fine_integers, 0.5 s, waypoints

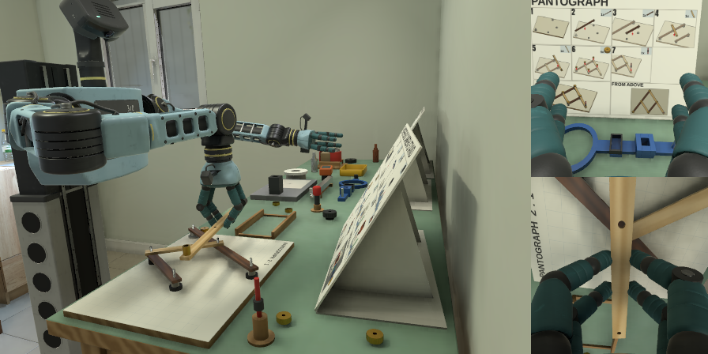R 422 -124 69, 0 0 -100, -100 -1 0, 11, tips 19 -12 130, 19 15 131, -19 14 130, -19 -13 130. L 646 464 165, 98 -14 -12, -14 -99 0, 112, tips 19 66 131, 19 -66 131, -19 -66 131, -19 66 131. Base. Camera 701 -894 326, -22 95 -20, 98 21 -5
42228,-12377,6949,-22331,22066,33,1108,1862,-1235,12981,1857,1493,13055,-1857,1400,13025,-1857,-1335,12996,64559,46379,16496,22822,-1573,20130,11170,1857,6610,13104,1857,-6612,13102,-1857,-6611,13103,-1857,6614,13101,0,0,0

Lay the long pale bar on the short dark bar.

42323,-20186,6934,-14411,27913,-30,0,1862,1066,11781,1857,-2213,10574,-1857,-2157,10598,-1857,2126,10687,64580,46374,16510,22831,-1567,20128,11170,1856,6611,13104,1857,-6611,13102,-1857,-6610,13103,-1857,6615,13100,0,0,0
